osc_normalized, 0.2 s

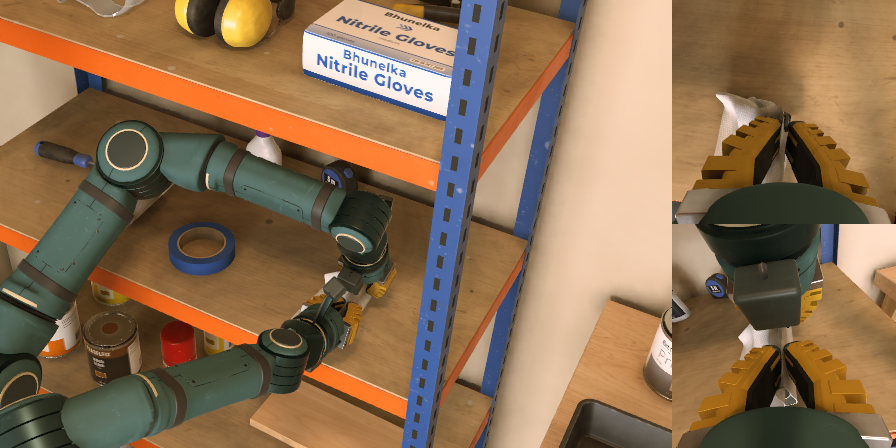R 424 534 1021, 0 95 -32, 100 -2 -7, 2. L 426 617 1018, -8 39 -92, 100 -2 -9, 2. Camera 859 -380 2006, -35 70 -63, 88 47 4

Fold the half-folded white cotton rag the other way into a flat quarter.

[-0.029, 0.001, 0.135, 0.022, -0.219, -0.001, 0.95, -0.024, -0.001, 0.146, -0.009, -0.224, 0.001, 0.96]
